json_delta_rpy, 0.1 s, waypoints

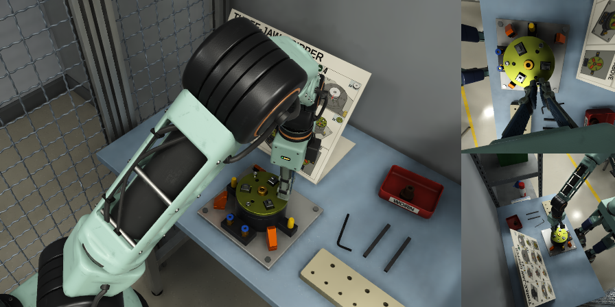R 487 -15 108, 0 0 -100, 94 33 0, 8. Base. Camera -28 -317 867, 50 45 -74, 67 -74 1

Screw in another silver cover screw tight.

{"arm": {"position": {"x": 0.3, "y": 0.5, "z": -1.1}, "rotation": {"roll": -0.2, "pitch": 0.2, "yaw": -51.8}, "grip": 0.04}, "base": {"forward": 0.2, "left": 0.1, "turn_left": 0.0}}
